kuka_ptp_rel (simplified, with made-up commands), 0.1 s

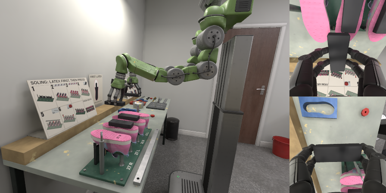R joints -19 24 44 38 50 -135 -109, 594 -19 1025, 0 0 -100, -100 4 0, 115, tips 19 -66 147, 18 65 147, -18 65 147, -18 -65 147. L joints 12 1 63 47 44 -122 -59, 594 298 1026, 21 1 -98, 0 100 0, 41, tips 18 29 146, 18 -28 146, -18 -28 146, -18 29 146. Torso joints 824. Base. Camera 226 1033 1219, 23 -95 -18, -97 -25 5

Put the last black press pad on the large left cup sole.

R: GRIP(100.3)
L: GRIP(26.1)
SET_base({forward -11.0, left 25.6, turn_left 0.00})
